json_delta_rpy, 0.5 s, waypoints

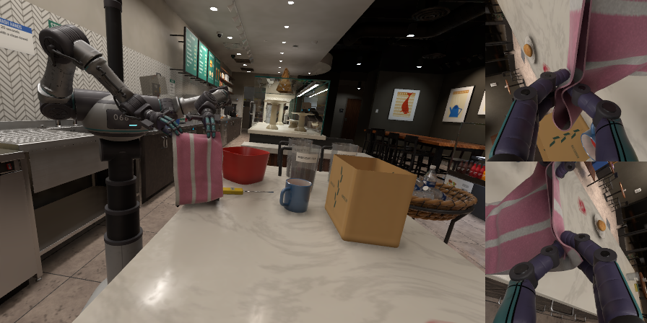R 392 84 1100, 81 47 -35, 50 -23 83, 0, tips 0 -5 97, 8 1 98, -8 2 98. L 431 170 1095, 77 -30 -56, -51 24 -83, 0, tips 0 4 98, 8 -3 98, -8 -3 98. Camera 1007 -164 1176, -76 61 -22, 61 79 8

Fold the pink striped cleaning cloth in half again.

{"right": {"position": {"x": 42.6, "y": -20.3, "z": -46.3}, "rotation": {"roll": -1.3, "pitch": -3.0, "yaw": 0.1}, "thumb": {"thumb_x": 0.0, "thumb_y": 19.0, "thumb_z": -11.9}, "index": {"index_x": 0.0, "index_y": -15.2, "index_z": -8.6}, "middle": {"middle_x": 0.0, "middle_y": -16.5, "middle_z": -9.1}}, "left": {"position": {"x": 42.9, "y": -20.3, "z": -46.2}, "rotation": {"roll": -1.3, "pitch": -3.3, "yaw": 0.1}, "thumb": {"thumb_x": 0.0, "thumb_y": -20.4, "thumb_z": -12.7}, "index": {"index_x": 0.0, "index_y": 16.7, "index_z": -9.5}, "middle": {"middle_x": 0.0, "middle_y": 16.8, "middle_z": -9.0}}}
